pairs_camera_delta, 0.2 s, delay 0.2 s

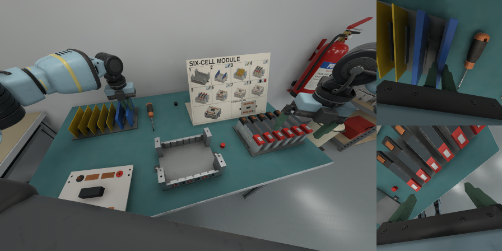R 355 16 410, 0 68 74, 96 20 -19, 110. L -292 -84 615, -1 68 73, 97 -18 18, 11. Base. Head 9 48. Camera 477, 0 -67 -74

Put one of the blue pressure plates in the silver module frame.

R: position x=+0 y=+0 z=+0 | L: position x=+0 y=-34 z=-37 grip=-11 | base forward=+0 left=+0 turn_left=+0.0
